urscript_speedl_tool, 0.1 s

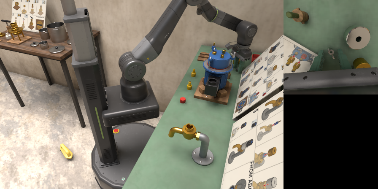R 511 676 1076, 0 100 0, -26 0 97, 34. Base. Camera 1459, -4 61 79, 100 6 0

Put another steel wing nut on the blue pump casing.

speedl(in_tool([0.004, 0.006, 0.003, 0.00, 0.00, 0.00]), a=5)
rq_move(176)
set_base([0.000, 0.000, 0.00])
